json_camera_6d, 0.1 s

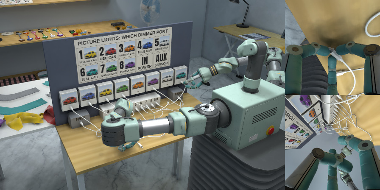R 253 -70 1648, -89 40 21, 20 76 -62, 31, tips 0 29 102, 18 10 146, -18 11 147. L -89 270 1436, 0 88 47, -65 -36 67, 13, tips 0 16 132, 12 -8 131, -11 -7 131. Base. Camera 924, 0 -88 -47
{"right": {"position": [0.253, -0.070, 1.648], "rotation": [0.407, 0.513, 0.756, 0.197, 0.758, -0.621], "gripper": 0.031, "thumb": [0.000, 0.029, 0.102], "index": [0.018, 0.010, 0.146], "middle": [-0.018, 0.011, 0.147]}, "left": {"position": [-0.089, 0.270, 1.436], "rotation": [-0.758, 0.302, -0.578, -0.652, -0.357, 0.669], "gripper": 0.013, "thumb": [0.000, 0.016, 0.132], "index": [0.012, -0.008, 0.131], "middle": [-0.011, -0.007, 0.131]}, "base": [0.000, 0.000, 0.000]}

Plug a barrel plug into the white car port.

{"right": {"position": [0.253, -0.070, 1.648], "rotation": [0.406, 0.513, 0.756, 0.197, 0.759, -0.621], "gripper": 0.031, "thumb": [0.000, 0.029, 0.102], "index": [0.018, 0.010, 0.146], "middle": [-0.018, 0.010, 0.147]}, "left": {"position": [-0.090, 0.261, 1.432], "rotation": [-0.758, 0.302, -0.578, -0.652, -0.357, 0.669], "gripper": 0.010, "thumb": [0.000, 0.014, 0.130], "index": [0.011, -0.006, 0.131], "middle": [-0.011, -0.006, 0.131]}, "base": [0.000, 0.000, 0.000]}
